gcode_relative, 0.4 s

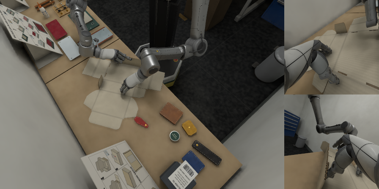R 507 -32 861, -26 51 -82, -9 83 55, 70, tips 9 -7 133, 16 111 135, 6 47 80, -11 43 71. L 631 84 818, -6 -14 -99, -81 58 -3, 104, tips 9 7 133, 25 -112 135, 7 -113 135, -11 -113 131. Base. Camera 968 371 1654, -34 -22 -91, -44 90 -5

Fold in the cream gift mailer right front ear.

T1 G91 G1 X23.3 Y-10.0 Z1.9 A0.0 B-1.2 C-1.4 S68.7
T2 G91 G1 X0.0 Y0.0 Z0.0 A0.0 B0.0 C0.0 S89.1
